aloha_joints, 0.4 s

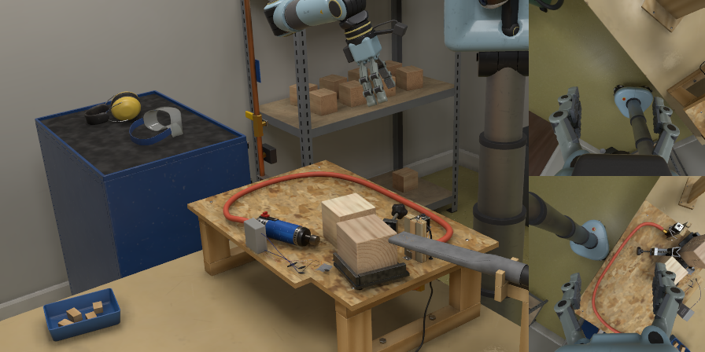R joints -1 69 137 87 -88 145, 300 -282 276, 5 36 -93, 99 -15 -1, 104. L joints 49 0 54 0 -102 0, 614 241 146, 0 0 -100, 0 -100 0, 104. Torso joints 680. Camera 1977 -126 808, -89 -24 -39, -23 97 -8
[0.847, -0.001, 0.937, -0.001, -1.783, 0.000, 1.00, -0.018, 1.196, 2.392, 1.517, -1.529, 2.533, 1.00, 0.680]

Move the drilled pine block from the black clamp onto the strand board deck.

[0.848, -0.001, 0.936, -0.001, -1.783, 0.000, 1.00, 0.004, 1.008, 2.380, 1.351, -1.599, 2.707, 1.00, 0.680]
